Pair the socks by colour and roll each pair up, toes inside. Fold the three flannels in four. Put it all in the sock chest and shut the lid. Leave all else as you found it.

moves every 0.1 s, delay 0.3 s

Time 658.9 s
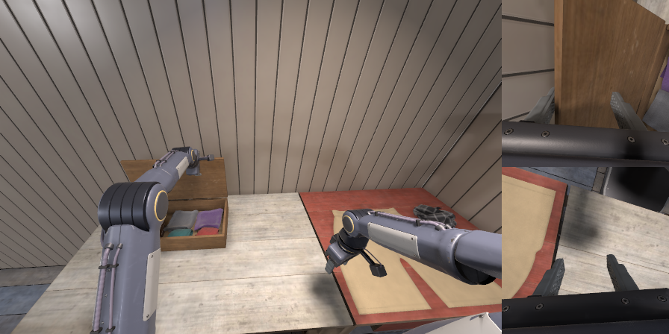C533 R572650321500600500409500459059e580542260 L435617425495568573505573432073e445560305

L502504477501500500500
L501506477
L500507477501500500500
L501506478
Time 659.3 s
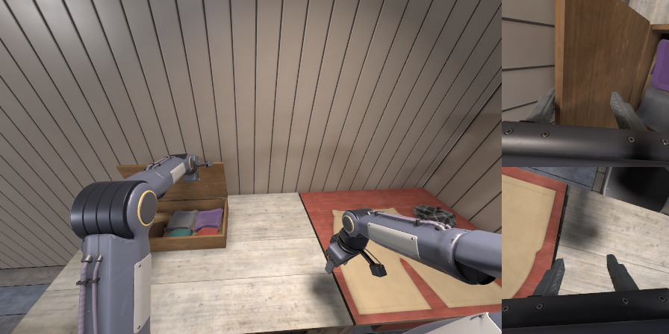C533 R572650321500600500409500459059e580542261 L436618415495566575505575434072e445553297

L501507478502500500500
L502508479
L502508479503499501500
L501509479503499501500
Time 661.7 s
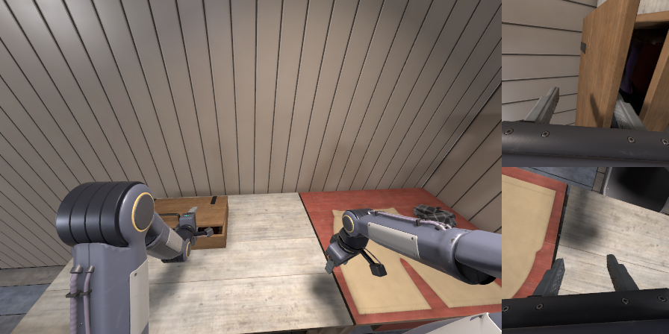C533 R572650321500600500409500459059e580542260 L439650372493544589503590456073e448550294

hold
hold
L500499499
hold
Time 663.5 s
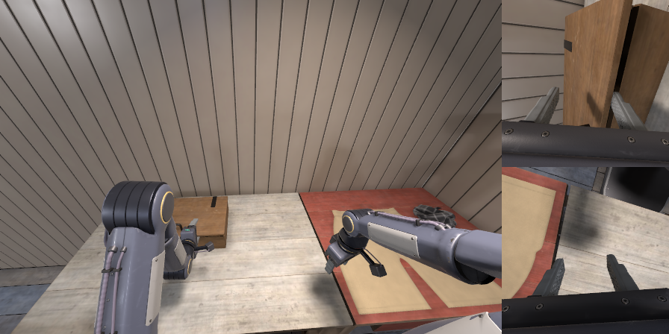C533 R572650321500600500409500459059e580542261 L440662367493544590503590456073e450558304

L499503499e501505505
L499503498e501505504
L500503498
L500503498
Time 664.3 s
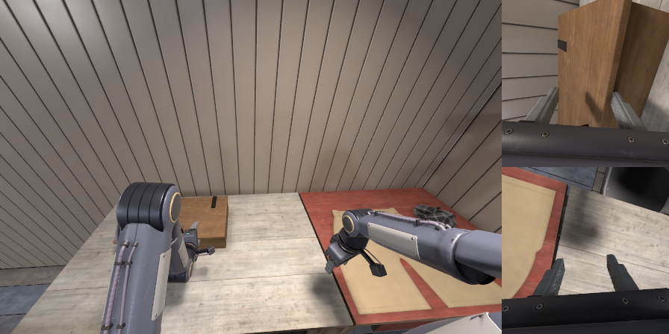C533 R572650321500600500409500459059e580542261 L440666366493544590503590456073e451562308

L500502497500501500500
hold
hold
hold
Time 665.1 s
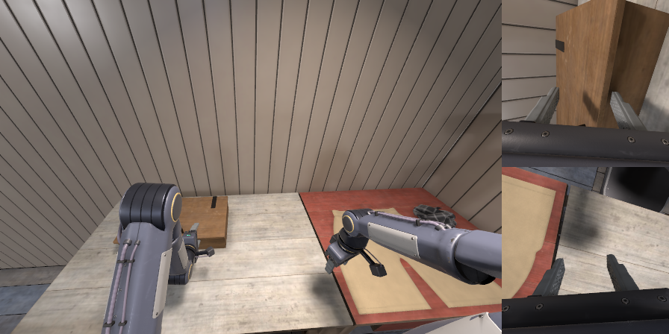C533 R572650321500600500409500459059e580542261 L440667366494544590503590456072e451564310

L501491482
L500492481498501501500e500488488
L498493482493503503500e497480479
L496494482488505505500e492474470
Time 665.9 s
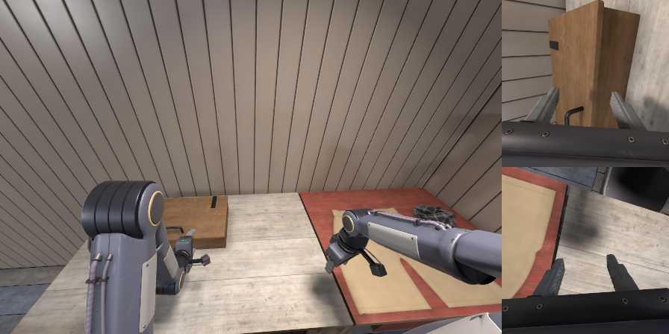C533 R572650321500600500409500459059e580542261 L439662353496554584496584446072e448554299

L480496481485506506500
L480495481485506506500
L479495481484506506500
L480494480485507505500
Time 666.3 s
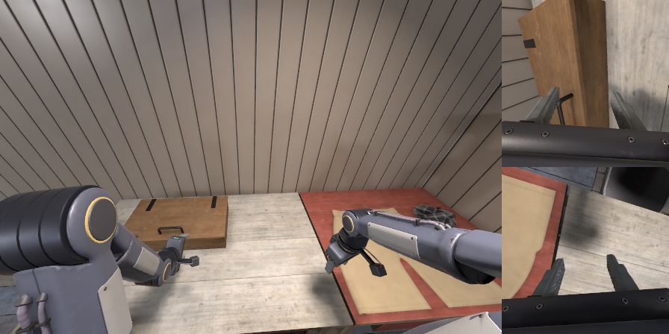C533 R572650321500600500409500459059e580542261 L432660345497572570484568429072e440544284

L482494480486509505500
L481493480488511505500
L480491481489512504500
L479490480489513504500
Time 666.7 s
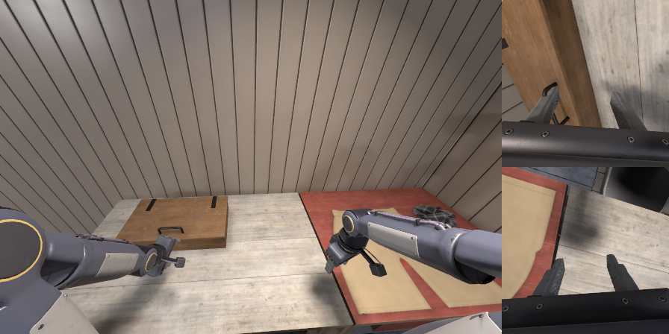C533 R572650321500600500409500459059e580542261 L424658338497585553471550418072e430541269

L479489480489513504500
L480490481489513504500
L479489481489513504500
L478489480489513503500
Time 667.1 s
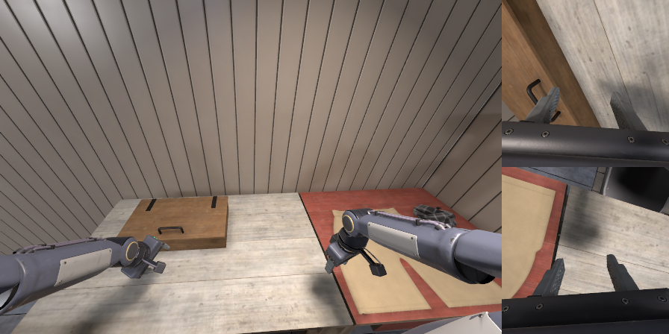C533 R572650321500600500409500459059e580542261 L416655330500592538453534418072e419542257

L479489481490512503500
L481491484491510503500
L485493488493508503500
L489495491495505502500
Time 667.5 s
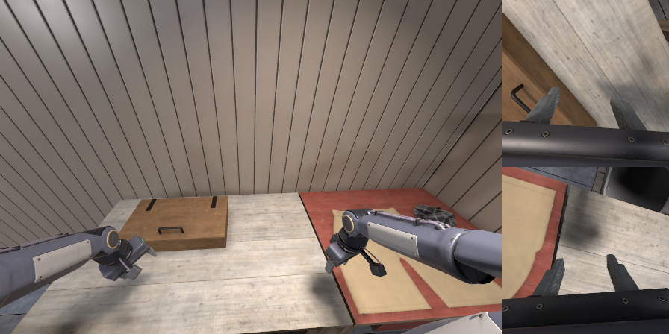C533 R572650321500600500409500459059e580542261 L407650322501597523437519425072e418541251

L495497495497502501500
hold
hold
hold
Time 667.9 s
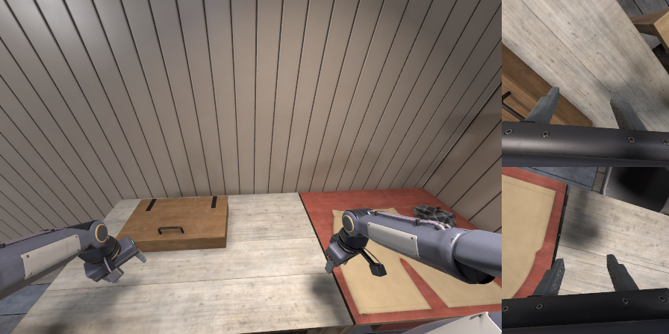C533 R572650321500600500409500459059e580542261 L401647317500599514429510430072e418541250

hold
hold
hold
L501500499
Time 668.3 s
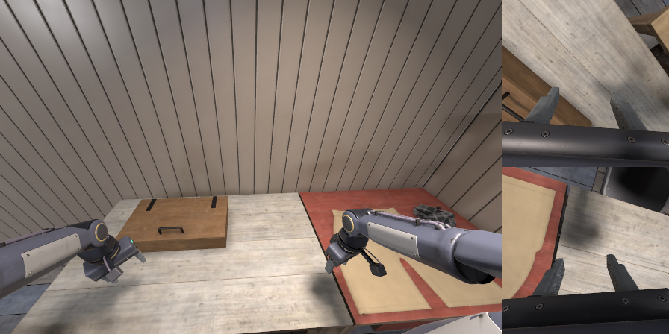C533 R572650321500600500409500459059e580542261 L401647317499599514429509430072e418541250

hold
hold
hold
hold
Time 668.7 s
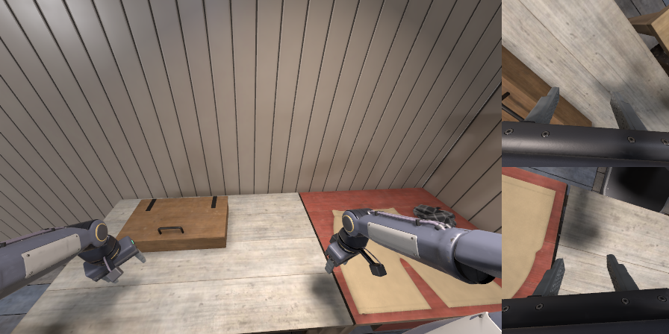C533 R572650321500600500409500459059e580542261 L401647317499599514429509430072e418541250

done
